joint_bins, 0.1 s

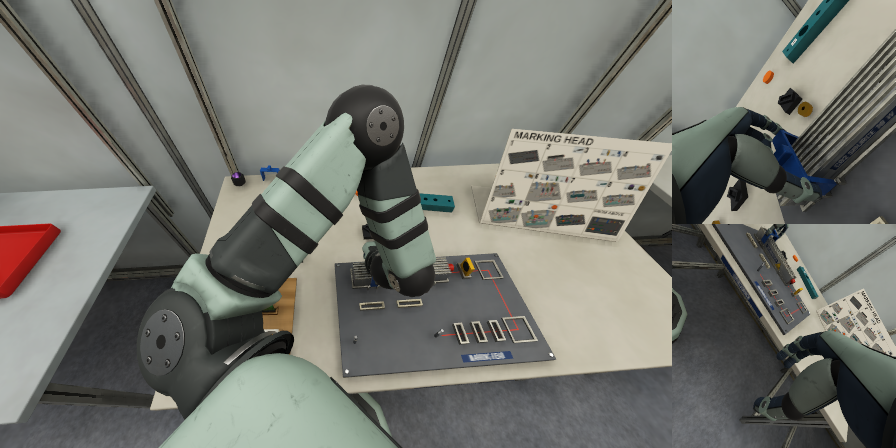R joints 149 36 -66 97 -69 -42 -80, 322 -485 182, 0 0 -100, 57 82 0, 51, tips 12 8 104, 20 71 105, 5 71 105, -8 34 56. L joints 123 0 40 128 69 12 71, 415 170 81, 1 3 -100, -72 -69 -3, 48, tips 13 4 105, 13 -75 106, 6 -38 53, -8 -36 47. Torso joints 777. Base. Head 40 52. Camera 111 46 654, 47 40 -78, 64 -76 0

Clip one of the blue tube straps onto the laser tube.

128 128 128 128 128 128 128 162 128 128 128 128 128 128 128 128 128 128 128 128 126 127 127 127 128 129 129 103 128 128 128 128 128 128 128 128 128 128 128 128 128 128 128 128 128 128
